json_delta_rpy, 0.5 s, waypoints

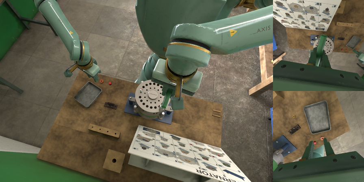R 367 -334 891, -1 0 -100, -33 -94 0, 33. L 466 24 1140, 1 1 -100, -12 -99 -1, 14. Base. Camera 675 -20 1574, -40 -11 -91, -28 96 0

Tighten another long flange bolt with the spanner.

{"right": {"position": {"x": -0.1, "y": 0.0, "z": 0.1}}, "left": {"position": {"x": 0.0, "y": 21.8, "z": -0.3}, "rotation": {"roll": -0.1, "pitch": 0.1, "yaw": 41.0}, "grip": 0.00}, "base": {"forward": 0.0, "left": -0.1, "turn_left": 0.0}}
